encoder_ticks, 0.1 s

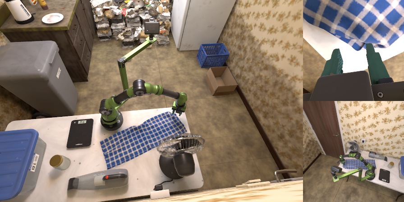R joints -40 43 6 79 -23 68 95, 371 349 808, 0 0 -100, -92 -39 0, 42. Camera 534 -223 1819, -32 44 -84, 78 62 3
1598,2535,2113,2947,1785,2827,3123,42

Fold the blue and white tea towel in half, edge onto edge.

1634,2534,2166,2958,1744,2823,2889,42
